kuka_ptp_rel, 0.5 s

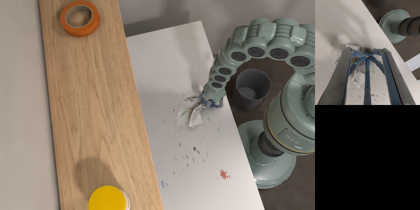R joints 75 17 0 29 -2 4 -114, 131 -376 13, 0 0 -100, 76 64 0, 8, tips 0 -10 192, 9 -3 192, 6 8 192, -6 9 192, -10 -3 192. Torso joints 293. Camera 648 -246 1341, -27 -24 -93, -53 84 -6

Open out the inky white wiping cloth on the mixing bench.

PTP_REL {A1 -0.01, A2 0.06, A3 0.00, A4 -0.07, A5 0.00, A6 0.04, A7 0.01}
GRIP(3.4)
SET_thumb({thumb_x 0.0, thumb_y 18.3, thumb_z -6.7})
SET_index({index_x -22.6, index_y 6.7, index_z -10.6})
SET_middle({middle_x -13.8, middle_y -19.3, middle_z -10.7})
SET_ring({ring_x 13.3, ring_y -18.9, ring_z -9.8})
SET_little({little_x 21.9, little_y 6.9, little_z -10.1})
